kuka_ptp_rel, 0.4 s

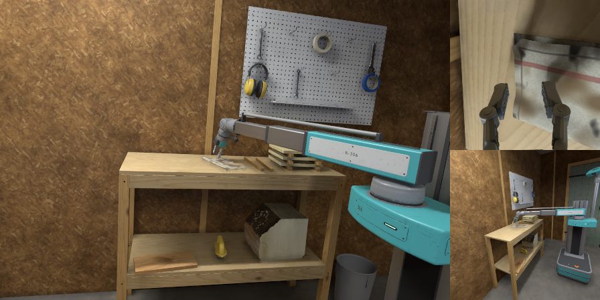R joints 68 200 222 0 -64 90, 422 -916 913, 16 -41 -90, -35 83 -44, 34. Torso joints 588. Camera 760 760 1242, -22 -96 -17, -97 21 8

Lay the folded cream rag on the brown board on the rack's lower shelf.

PTP_REL {A1 -0.18, A2 31.2, A3 30.9, A4 -0.27, A5 -15.13, A6 3.21}
